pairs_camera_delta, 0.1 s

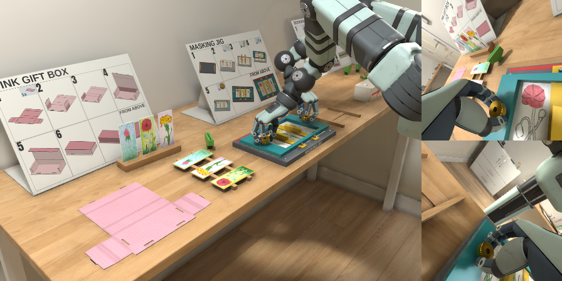R 324 -80 1295, 0 90 43, 69 30 -65, 23, tips 13 21 104, 20 56 105, 5 56 105, -8 34 54. L 162 -5 1140, 0 90 43, 97 -11 22, 22, tips 13 -22 104, 20 -58 105, 5 -57 105, -8 -34 53. Base. Camera 531, 0 -90 -43

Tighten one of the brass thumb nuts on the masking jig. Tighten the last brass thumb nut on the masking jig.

R: position x=+0 y=+0 z=+0 rotation rx=+0.0 ry=+8.0 rz=+3.7 grip=-15 thumb thumb_x=+2 thumb_y=+18 thumb_z=-5 index index_x=-1 index_y=-10 index_z=-3 middle middle_x=+0 middle_y=-8 middle_z=-3 ring ring_x=+0 ring_y=+0 ring_z=-2 | L: position x=-1 y=+0 z=+0 rotation rx=+0.0 ry=+8.0 rz=+3.7 grip=-15 thumb thumb_x=+2 thumb_y=-18 thumb_z=-5 index index_x=-1 index_y=+11 index_z=-3 middle middle_x=+0 middle_y=+9 middle_z=-3 ring ring_x=+0 ring_y=+0 ring_z=-2 | base forward=+0 left=+0 turn_left=+0.0
